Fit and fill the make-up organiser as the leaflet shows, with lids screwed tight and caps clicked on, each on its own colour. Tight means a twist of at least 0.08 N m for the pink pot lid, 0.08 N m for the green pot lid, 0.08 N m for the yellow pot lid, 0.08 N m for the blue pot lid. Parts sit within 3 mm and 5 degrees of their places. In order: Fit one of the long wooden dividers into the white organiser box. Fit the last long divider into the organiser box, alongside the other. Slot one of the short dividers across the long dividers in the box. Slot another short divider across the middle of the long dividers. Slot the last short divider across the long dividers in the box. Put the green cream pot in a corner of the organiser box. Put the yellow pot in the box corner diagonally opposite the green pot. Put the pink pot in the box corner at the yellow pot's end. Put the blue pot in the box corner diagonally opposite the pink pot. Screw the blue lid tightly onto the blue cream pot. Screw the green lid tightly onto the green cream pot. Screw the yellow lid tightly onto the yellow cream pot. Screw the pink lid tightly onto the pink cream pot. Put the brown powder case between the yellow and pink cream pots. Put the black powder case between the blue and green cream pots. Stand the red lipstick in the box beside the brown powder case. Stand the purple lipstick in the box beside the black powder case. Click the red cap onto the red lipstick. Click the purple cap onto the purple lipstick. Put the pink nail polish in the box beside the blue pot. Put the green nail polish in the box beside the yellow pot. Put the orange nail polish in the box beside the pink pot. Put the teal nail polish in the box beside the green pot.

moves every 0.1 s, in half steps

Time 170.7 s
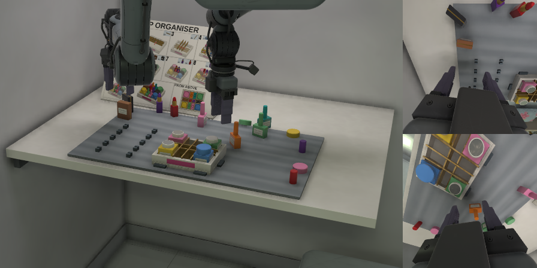C524 R519666655500600500461500592057e578563684 L443662696500600500587500451066e464613608

R523500554500464500500
R523500554500464500500
R520502553500464500500
R522502552500466500500
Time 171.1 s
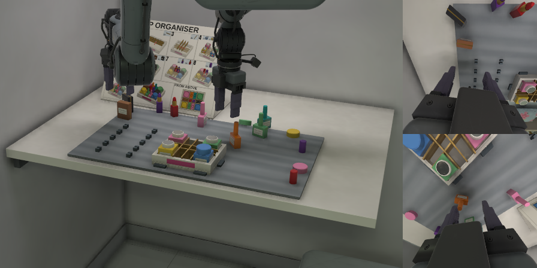C524 R525666668500600500434500576057e583557687 L443662696500600500587500451066e464613608

R522500552500466500500
R523500554500464500500
R520500553500464500500e511472510
R521500555501464502500
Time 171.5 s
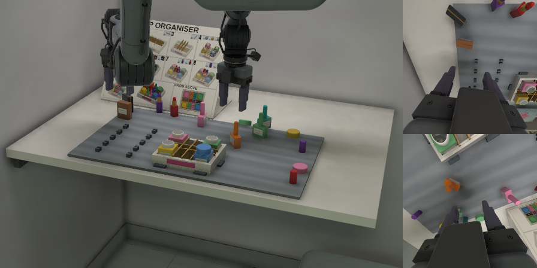C524 R530667680500600500417500555057e587552689 L443662696500600500587500451066e464613608

R522500552500464500500
R522500552500466500500e519494501
R520502553500466500500
R524502552500464500500e518498499
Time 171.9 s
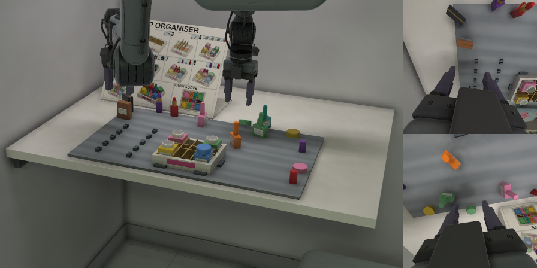C524 R535667692500600500405500531057e590549690 L443662696500600500587500451066e464613608

R523502554502464499500
R522504552502464499500e514502498
R520512551500466500500e514512496
R517532541500468500500e505526495
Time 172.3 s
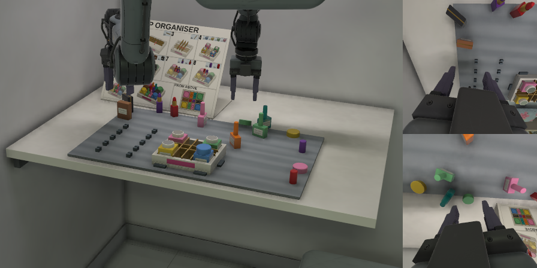C524 R539669703500600500400500505057e593550689 L443662696500600500587500451066e464613608

R512552530500470500500e495542489
R506558515500478500500
R502554506500488500500
R501540502502494501500
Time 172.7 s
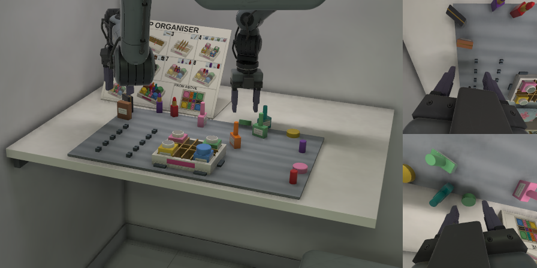C524 R540681706500600500400500490057e590558687 L443662696500600499587500451066e464613608

R499526498502496501500e499524490
R500512500500498500500
hold
hold
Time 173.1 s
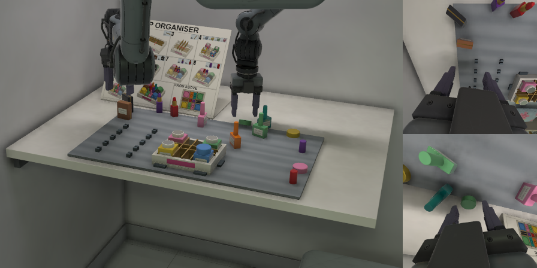C524 R540683706500600500401500489057e589562686 L443662696500600500587500451066e464613608

hold
hold
R500500500496504501500
R501502502492508502500
R502504501486512504500
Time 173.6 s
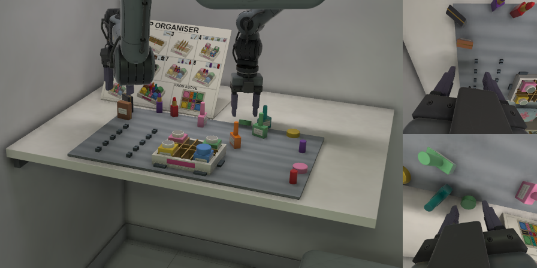C524 R540683706499600498400499492057e589562685 L443662696500600500587500451066e464613608

R502506501481516505500
R503506503476520504500
R502504506476520502500
R501504504478518502500
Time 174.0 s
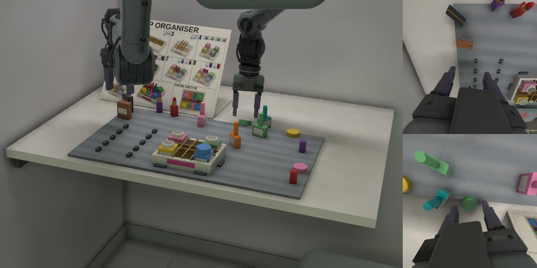C524 R541684707495599484400496505057e586566684 L443662696500600500587500451066e464613608

R501504502480516503500
R501502502486512502500
R501500502492506500500
R501500502
